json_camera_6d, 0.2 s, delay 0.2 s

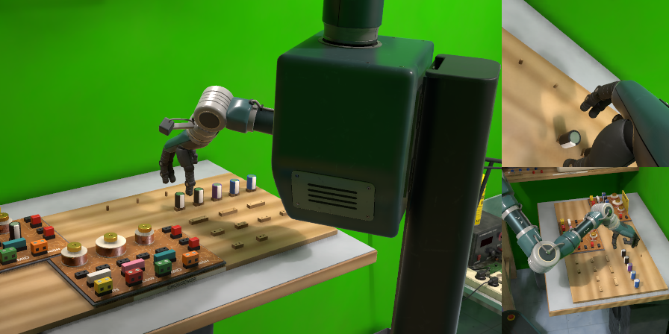R -158 35 1639, -4 93 36, -61 -31 73, 65, tips 15 6 125, 23 87 126, 6 85 125, -10 40 66, -22 39 59. Base. Camera 705, 4 -93 -36
{"arm": {"position": [-0.158, 0.035, 1.639], "rotation": [-0.789, 0.189, -0.584, -0.612, -0.311, 0.727], "gripper": 0.065, "thumb": [0.015, 0.006, 0.125], "index": [0.023, 0.087, 0.126], "middle": [0.006, 0.085, 0.125], "ring": [-0.010, 0.040, 0.066], "little": [-0.022, 0.039, 0.059]}, "base": [0.000, 0.000, 0.000]}

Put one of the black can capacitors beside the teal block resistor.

{"arm": {"position": [-0.158, 0.062, 1.649], "rotation": [-0.789, 0.189, -0.584, -0.612, -0.313, 0.726], "gripper": 0.037, "thumb": [0.015, 0.021, 0.125], "index": [0.023, 0.073, 0.126], "middle": [0.006, 0.073, 0.126], "ring": [-0.010, 0.040, 0.066], "little": [-0.021, 0.039, 0.059]}, "base": [0.000, 0.000, 0.000]}
